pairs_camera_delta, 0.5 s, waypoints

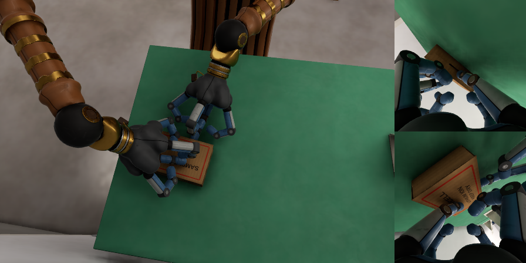R -41 76 672, 62 31 72, 78 -22 -58, 15, tips 0 0 178, 34 0 133, 0 35 132, -34 0 132. L -8 15 726, -33 90 30, 28 -21 94, 15, tips 0 1 179, 34 0 132, 0 -34 132, -34 0 132. Base. Camera 708, -3 -38 -93

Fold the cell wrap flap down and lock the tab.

R: position x=+0 y=+2 z=+6 rotation rx=+0.3 ry=-0.4 rz=+0.0 grip=+18 thumb thumb_x=+0 thumb_y=-17 thumb_z=+9 index index_x=+0 index_y=+0 index_z=+0 middle middle_x=+0 middle_y=+0 middle_z=+0 ring ring_x=+0 ring_y=+0 ring_z=+1 | L: position x=+0 y=-1 z=-2 rotation rx=-0.3 ry=-0.2 rz=+0.1 grip=-15 thumb thumb_x=+0 thumb_y=-5 thumb_z=-3 index index_x=+1 index_y=+0 index_z=+0 middle middle_x=+0 middle_y=+0 middle_z=+0 ring ring_x=+0 ring_y=+0 ring_z=+0
